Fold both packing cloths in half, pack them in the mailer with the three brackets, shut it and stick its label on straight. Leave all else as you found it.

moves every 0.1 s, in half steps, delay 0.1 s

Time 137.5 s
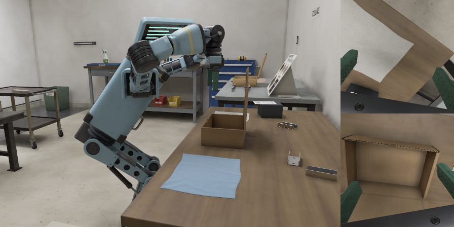C514 R547544542500600500495500600110e478511515 L566544645500600500495500600110e539523709

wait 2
R500502500 L500502500
Re499494498 Le501496502
Re499490496 Le499494504
Re499488496 Le499492504
Re499488496 Le500492506
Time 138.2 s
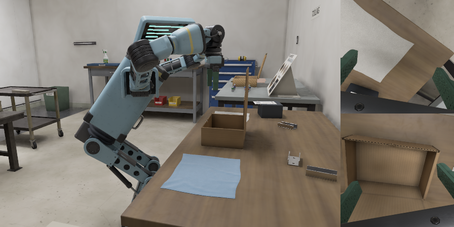C514 R547544542500600500495500600110e477509515 L566544645500600500495500600110e539522710

Re498484494 Le500488506
Re500482494 Le500488506
Re500480494 L500502500e500486506
R500502500e498480494 Le498486507
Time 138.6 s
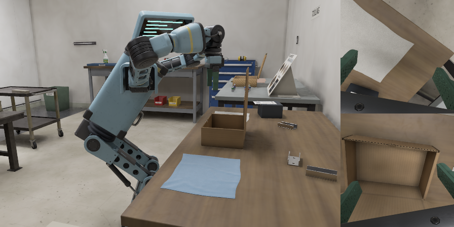C514 R547545542500600500495500600110e477506514 L566544645500600500495500600110e539520711

Re498480494 Le498484507
R500502500e500480494 Le498484507
Re500476494 Le498482507
Re498474494 Le498482507
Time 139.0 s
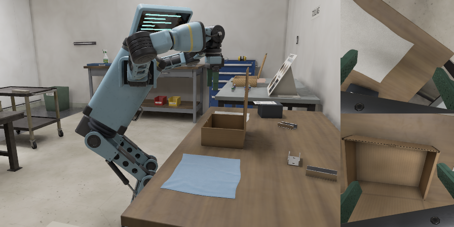C514 R547545542500600500495500600110e477502512 L566545645500600500495500600110e539517712

Re499474496 Le498482507
Re501476496 L500502500e498484505
Re501474496 Le498480505
Re499470496 Le496478506
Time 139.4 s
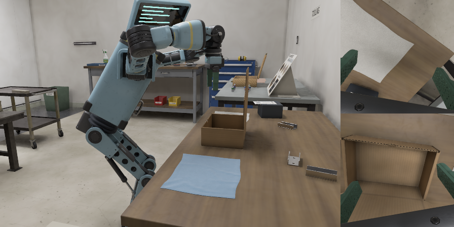C514 R547545542500600500495500600110e477496511 L566545645500600500495500600110e539513714

Re501468497 Le496480506
Re501466497 Le495478504
Re501464497 Le493476505
Re502460499 Le492474503
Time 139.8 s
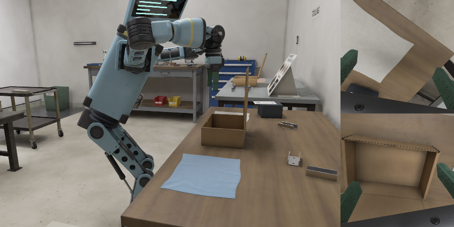C514 R547545542500600500495500600110e477489511 L566545645500600500495500600110e538508714

Re503464501 L500498500e492478503
R500498500e503472501 Le494482502
Re501478502 Le494486502
Re500480500 Le494486500
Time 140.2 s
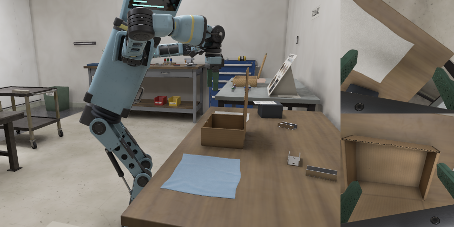C514 R547545542500600500495500600110e477481511 L566545645500600500495500600110e536503715

R500498500 L500498500
R500496500 L500496500
hold
hold
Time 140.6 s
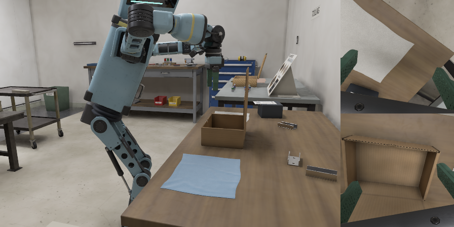C514 R547545542500600500495500600110e477479511 L566545645500600500495500600110e535502715

R500498500
hold
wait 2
L499500503
L498500505 B501499499
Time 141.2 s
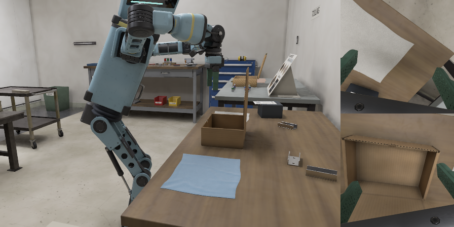C514 R547545542500600500495500600110e477479511 L566545645500600500495500600110e535501715

L498500507 B501498499
L498498507 B501497498
L496498508500498500500 B501497498
L495498510 B502496498
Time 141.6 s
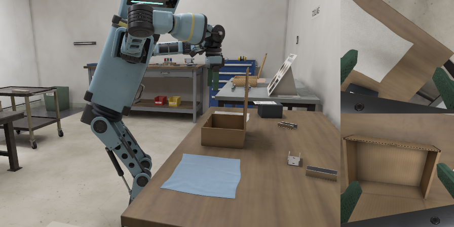C514 R547545541500600500495500600110e477479510 L566545645500600500495500600110e536502715

L496500514 B502496498
L497500516 B503495497
L493500515500498500500 B503494496
L491500518 B503494496
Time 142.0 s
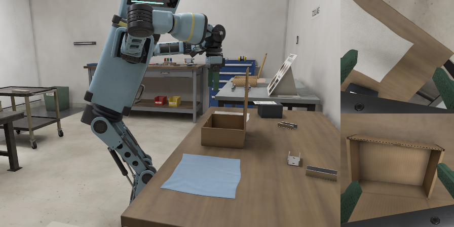C514 R547544538500600500496500600110e477479508 L566544645500600500495500600110e537502716

L492500520 B503493496
L493500522500498500500 B504493495
L493500523 B504492495
L491500524501498502500 B504492495
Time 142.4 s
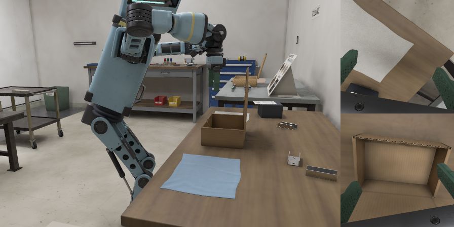C514 R547544534500600500497500600110e477479505 L566545645500600500495500600110e539502717

L490498527 B504491495
L489498529500498500500 B505490494
L490500531500496500500 B505490494
L489500529 B505490493
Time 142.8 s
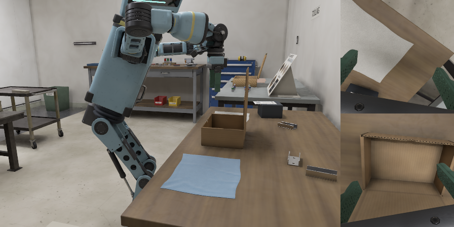C514 R547544528500600500499500600110e476479500 L566544645500600500495500600110e542503717

L488500532500498500500 B505489493
L487498534500498500500 B506488493
L487500534500496500500 B506488493
L487500536 B506488492
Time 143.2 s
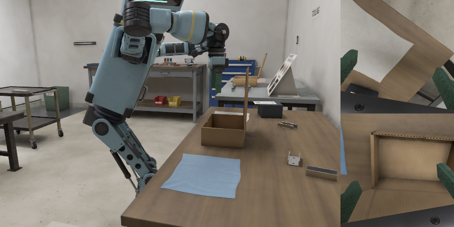C514 R547544522500600500501500600110e476479495 L566544645500600500495500600110e544503718

L486500539500496500500 B506488492
L484500539 B507487492
L486500539501496502500 B507486492
L487500541 B507486491
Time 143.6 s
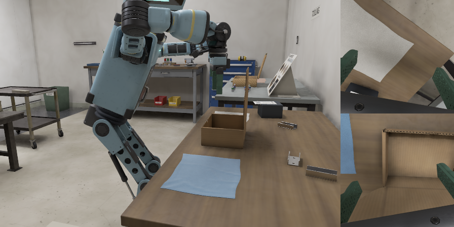C514 R547544514500600500503500600110e475479489 L566544645501600499495501600110e547504719

L485500541500496500500 B507486491
L484500544e480494541 B507486491
L484500544500496500500 B507486491
L484500544 B507485491
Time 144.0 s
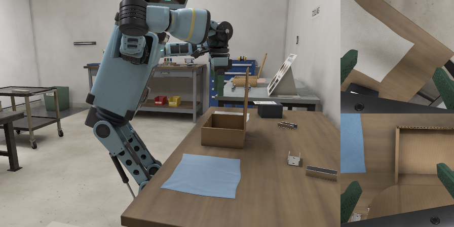C514 R547544505500600500506500600110e474479482 L566544645500600499495501600110e549504719

L484502544501496502500 B507485491
L484498544 B507484490
L482500546502496499500 B508484490
L482500546502496499500 B508485490
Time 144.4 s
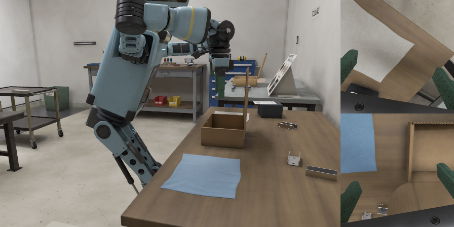C514 R546545496500600500509500600110e473478475 L566544645500600499495501600110e549504719

L484500546500496500500 B508485491
L483500548500496500500 B507484491
L481500549501496502500 B507484490
L482500545501496502500 B508484490
